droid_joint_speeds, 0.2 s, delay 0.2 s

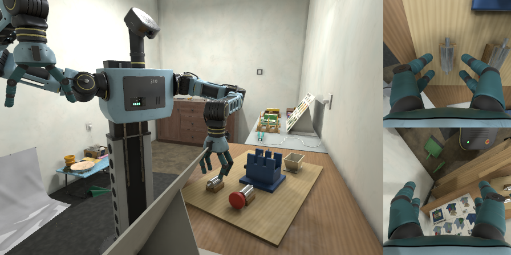R joints 25 109 6 115 -60 109 117, 330 -383 356, 0 0 -100, 0 100 0, 112, tips 19 -66 131, 19 66 131, -19 66 131, -19 -66 131. L joints 78 28 -86 93 -101 88 77, 484 83 78, 0 0 -100, 98 22 0, 51, tips 18 33 131, 19 -34 132, -19 -34 131, -19 33 131. Torso joints 679. Base. Camera 1002 -423 416, -77 59 -24, 61 79 0

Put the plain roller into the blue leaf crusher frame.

[0.00, 0.00, 0.00, 0.00, 0.00, 0.00, 0.00, 0.00, 0.000, 0.000, 0.000, 0.000, 0.000, 0.000, 0.000, 0.000, 0.000, 0.000, 0.000, 0.000, -0.07, -0.03, -0.05, -0.06, -0.07, -0.09, -0.01, 0.54, 0.000, 0.000, 0.000, 0.000, 0.000, 0.000, 0.000, 0.000, 0.000, 0.000, 0.000, 0.000, 0.000, 0.000, 0.000, 0.00]
